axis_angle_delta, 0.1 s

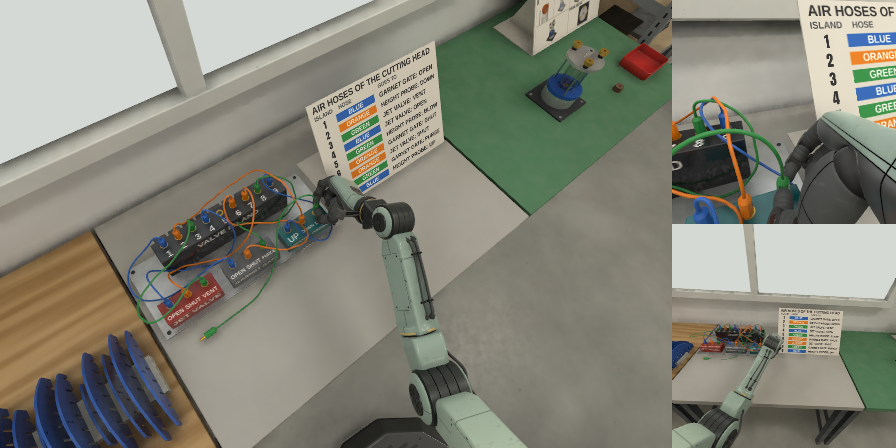R 813 -94 65, 30 50 -81, 88 -47 4, 1, tips 22 41 128, 25 69 131, 8 54 76, -13 51 68. Base. Camera 384 187 948, 36 -30 -88, -52 -85 7

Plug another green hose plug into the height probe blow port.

position: 0.0 0.0 -0.6; gripper: 0.0; thumb: 0.1 0.6 -0.2; index: 0.1 -0.6 -0.3; middle: 0.0 0.0 0.0; ring: 0.0 0.0 0.0
base: 0.0 0.0 0.0
